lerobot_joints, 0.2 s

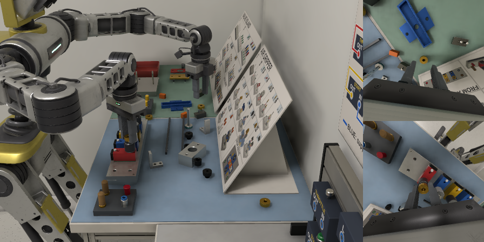R joints 94 46 -94 127 -88 88 -150, 335 -144 103, 0 0 -100, -78 63 0, 25. L joints 82 43 -84 82 -96 90 3, 516 245 63, 0 0 -100, 59 81 0, 39. Torso joints 404. Base. Camera 583 -1149 676, -9 88 -46, 100 8 -3
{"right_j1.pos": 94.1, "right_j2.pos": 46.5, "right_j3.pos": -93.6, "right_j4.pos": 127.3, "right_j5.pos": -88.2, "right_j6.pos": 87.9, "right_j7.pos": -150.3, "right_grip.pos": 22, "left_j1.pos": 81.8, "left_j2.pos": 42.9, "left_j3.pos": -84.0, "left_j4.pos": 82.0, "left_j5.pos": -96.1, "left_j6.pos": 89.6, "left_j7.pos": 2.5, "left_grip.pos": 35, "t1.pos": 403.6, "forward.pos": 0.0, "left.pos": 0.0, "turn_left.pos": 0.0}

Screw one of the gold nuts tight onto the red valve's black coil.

{"right_j1.pos": 93.5, "right_j2.pos": 46.5, "right_j3.pos": -93.2, "right_j4.pos": 127.2, "right_j5.pos": -88.4, "right_j6.pos": 88.1, "right_j7.pos": -122.8, "right_grip.pos": 11, "left_j1.pos": 79.5, "left_j2.pos": 42.3, "left_j3.pos": -84.8, "left_j4.pos": 80.9, "left_j5.pos": -97.4, "left_j6.pos": 87.1, "left_j7.pos": 2.1, "left_grip.pos": 35, "t1.pos": 403.7, "forward.pos": 0.2, "left.pos": 0.0, "turn_left.pos": 0.0}
